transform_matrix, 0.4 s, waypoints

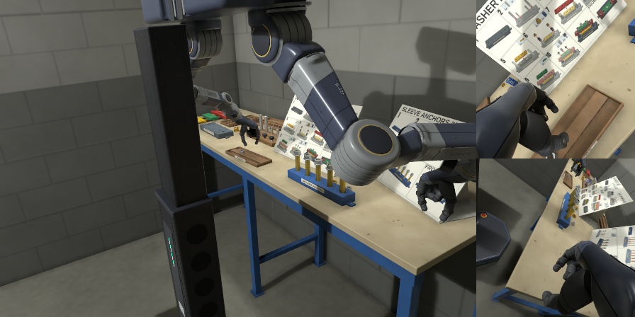R 376 -405 144, 0 -1 -100, 14 99 -1, 23, tips 16 20 124, 15 73 125, 7 43 74, -10 41 66, -21 39 60. L 398 511 85, 0 0 -100, -96 26 0, 23, tips 15 -20 124, 15 -73 126, 6 -43 74, -10 -40 66, -21 -39 59. Base. Camera -358 -833 595, 42 83 -35, 87 -48 -8
right matrix: -0.990 0.138 0.001 0.376 0.138 0.990 -0.006 -0.405 -0.001 -0.005 -1.000 0.144; gripper: 0.023; thumb: 0.016 0.020 0.124; index: 0.015 0.073 0.125; middle: 0.007 0.043 0.074; ring: -0.010 0.041 0.066; little: -0.021 0.039 0.060
left matrix: -0.263 -0.965 -0.004 0.398 -0.965 0.263 0.003 0.511 -0.002 0.004 -1.000 0.085; gripper: 0.023; thumb: 0.015 -0.020 0.124; index: 0.015 -0.073 0.126; middle: 0.006 -0.043 0.074; ring: -0.010 -0.040 0.066; little: -0.021 -0.039 0.059
base: 0.000 0.000 0.000

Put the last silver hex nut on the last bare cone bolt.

left matrix: -0.128 -0.992 -0.001 0.393 -0.992 0.128 0.000 0.590 0.000 0.001 -1.000 0.047; gripper: 0.024; thumb: 0.015 -0.019 0.124; index: 0.015 -0.075 0.125; middle: 0.006 -0.044 0.073
